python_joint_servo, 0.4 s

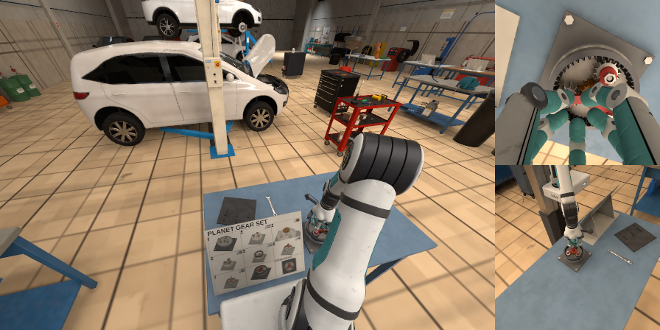R joints 40 26 121 0 33 79, 398 -288 124, 0 0 -100, -48 -87 0, 22, tips 0 -19 147, 18 -6 146, 11 15 146, -11 15 146, -18 -6 147. Torso joints 805. Base. Camera 25 165 883, 76 -18 -63, -23 -97 0
arm.servo_j([0.704, 0.452, 2.109, -0.006, 0.582, 1.378])
arm.gripper.move(0.022)
arm.move_thumb(0.000, -0.019, 0.147)
arm.move_index(0.018, -0.006, 0.146)
arm.move_middle(0.011, 0.015, 0.146)
arm.move_ring(-0.011, 0.015, 0.146)
arm.move_little(-0.018, -0.006, 0.147)
torso.move(0.805)
base.move(0.000, 0.000, 0.000)

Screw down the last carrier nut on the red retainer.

arm.servo_j([0.698, 0.465, 2.075, -0.009, 0.600, 0.536])
arm.move_thumb(0.000, -0.019, 0.146)
arm.move_middle(0.011, 0.016, 0.146)
arm.move_ring(-0.012, 0.015, 0.147)
